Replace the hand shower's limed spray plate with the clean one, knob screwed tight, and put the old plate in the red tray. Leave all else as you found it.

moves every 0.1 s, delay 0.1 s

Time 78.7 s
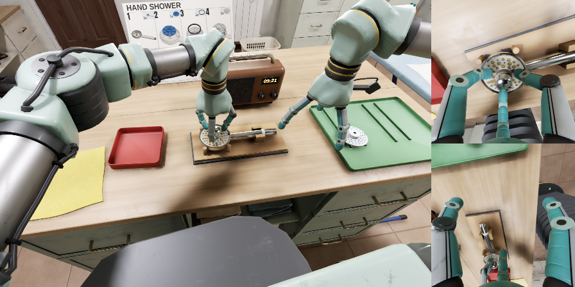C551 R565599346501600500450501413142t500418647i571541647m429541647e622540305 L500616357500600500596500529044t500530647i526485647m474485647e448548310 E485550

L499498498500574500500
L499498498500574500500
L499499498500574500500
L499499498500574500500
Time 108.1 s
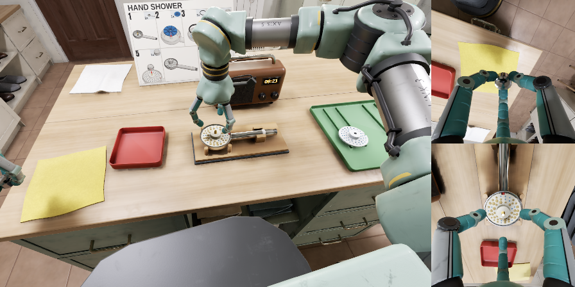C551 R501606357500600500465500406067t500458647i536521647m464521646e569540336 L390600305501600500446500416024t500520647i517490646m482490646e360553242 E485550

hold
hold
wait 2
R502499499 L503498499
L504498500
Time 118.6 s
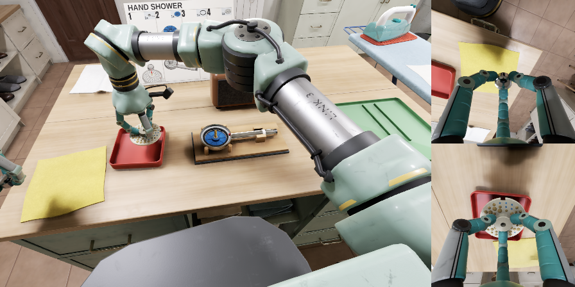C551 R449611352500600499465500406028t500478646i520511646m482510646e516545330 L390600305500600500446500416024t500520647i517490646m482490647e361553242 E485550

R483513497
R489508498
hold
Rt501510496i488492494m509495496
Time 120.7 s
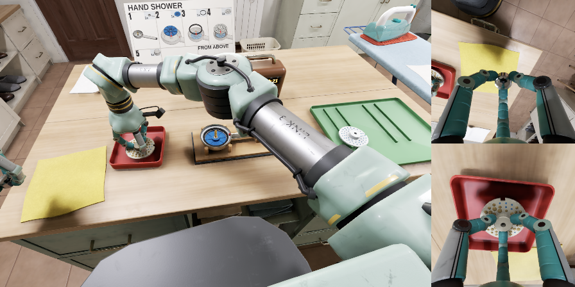C550 R440626351500600500463500407028t500478646i520511646m482510646e504555324 L387599305500600500444500417024t500520647i518491646m483490646e357551243 E485550

R501507499
R502504499
hold
hold
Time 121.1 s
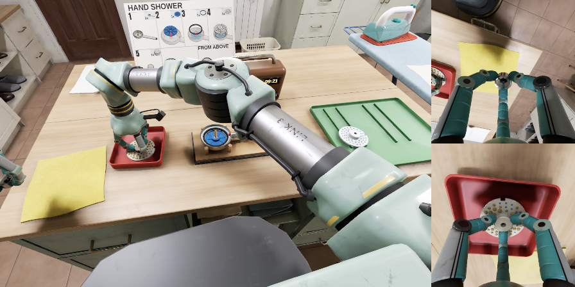C551 R442629352500600500465500406028t500478646i520511646m482510646e507558325 L390600305500600500446500416024t500520647i518491646m483490646e361553242 E485550

hold
Rt500506497i492494496m507496497
R502500498t500499500i499500500m501500500
Rt500498500i501501500m499501500
R502499499t500497500i502501500m497502500
Rt500497500i503502500m497502500
Rt500492500i507504500m492505500
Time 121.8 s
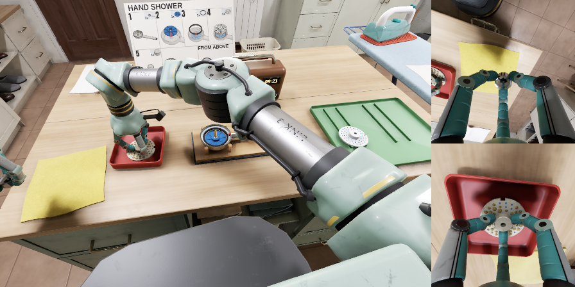C551 R442629352500600500465500406031t500476646i521512646m481511646e507558326 L390600305500600500446500416024t500520647i518491646m483490646e361553243 E485550

Rt500483500i515508500m484509500 Li489506495
R502498498t500482500i516509500m483510500
R502495499t500486500i514508500m485508500
R502492499t500498500i509505500m490505500
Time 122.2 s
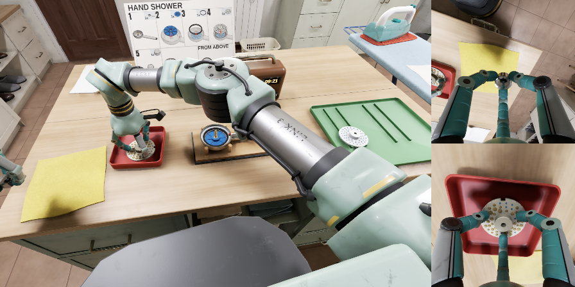C551 R442629352500600500465500406053t500464646i530517646m471517646e507558326 L390600305500600500446500416024t500520647i517490646m483490646e361553243 E485550

R502487499t500504501i500500501m498501501
R502482498i495497501m504498501
R504477498m506497500
R507473498t500501500i496498500m505497500
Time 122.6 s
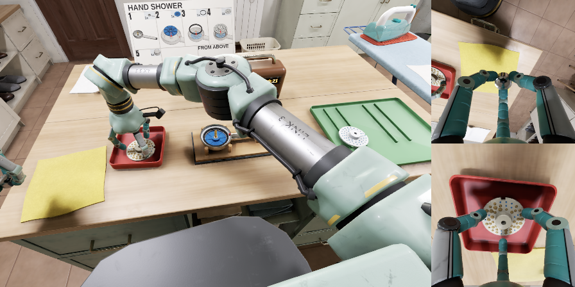C550 R440625352500600500463500407070t500460647i538522647m461522647e504555324 L387599305500600500444500417024t500520647i517490646m483490646e357551243 E485550

R511469499
R514467499
R518467500
R521471500
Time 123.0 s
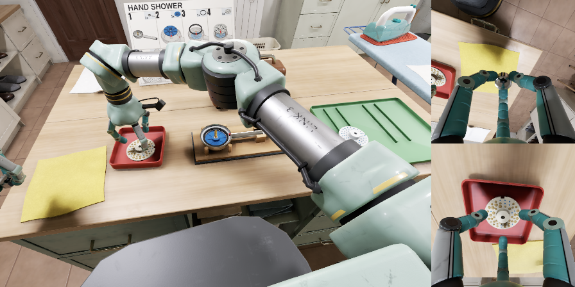C550 R442617352500600500463500407063t500461647i534520647m466520646e508549326 L387599305500600500444500417024t500520647i517490646m483490646e357551243 E485550

R525477501
R528482501
R532486501
R536488501
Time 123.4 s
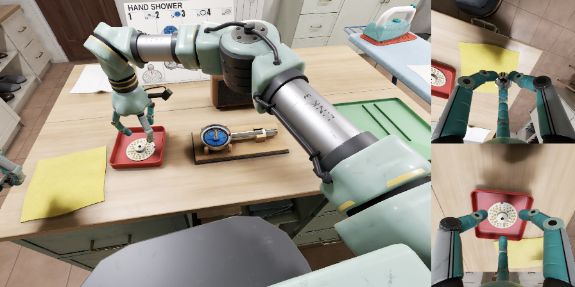C551 R450611353500600500465500406063t500461647i534520647m466519646e518545331 L390600305500600500446500416024t500520647i517490646m483490646e361553242 E485550

R540490502
R544491502
R547493503
R549493503
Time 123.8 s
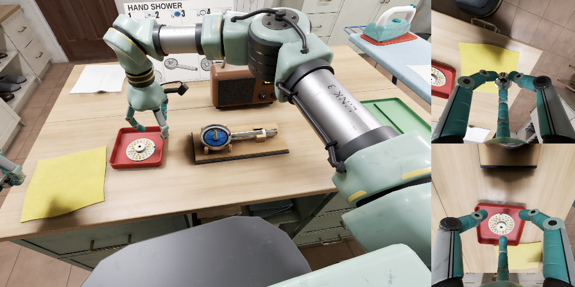C551 R461608353500600500465500406063t500461647i534520647m466519646e529542335 L390600305500600500446500416024t500520647i517490646m483490646e361553242 E485550

R551494503
R553495503
R554495503
R553496503
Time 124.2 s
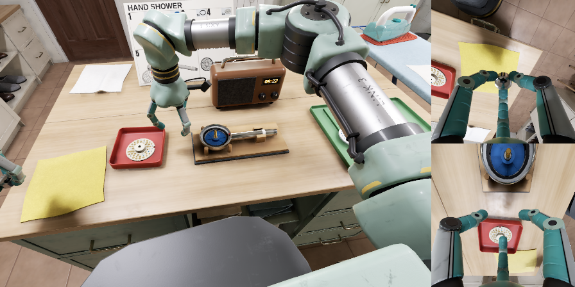C551 R475606355500600500465500406063t500461647i534520647m466519646e544540337 L390600305500600500446500416024t500520647i517490646m483490646e360553242 E485550

R552496503
R549497503
R545498502
R540499502
